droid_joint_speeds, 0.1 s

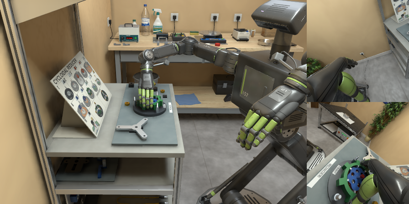R joints 100 78 -102 97 123 -67 -58, 425 -343 60, -3 1 -100, 34 94 0, 96, tips 16 -19 120, 22 111 122, 4 109 124, -13 119 114, -28 103 103. L joints 118 79 -73 128 -86 98 -130, 351 305 261, -1 0 -100, -100 -1 1, 96, tips 15 12 123, 21 -106 124, 4 -106 125, -13 -107 122, -28 -104 102. Torso joints 352. Base. Camera 781 691 618, -30 -83 -46, -94 34 1

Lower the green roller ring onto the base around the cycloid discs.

[-0.06, 0.00, -0.01, 0.01, -0.01, 0.06, -0.03, 0.00, 0.000, 0.000, 0.000, 0.000, 0.000, 0.000, 0.000, 0.000, 0.000, 0.000, 0.000, 0.000, 0.000, 0.000, 0.000, 0.00, 0.00, 0.00, 0.00, 0.00, 0.00, 0.00, 0.00, 0.000, 0.000, 0.000, 0.000, 0.000, 0.000, 0.000, 0.000, 0.000, 0.000, 0.000, 0.000, 0.000, 0.000, 0.000, 0.000, 0.000, 0.000, 0.00]
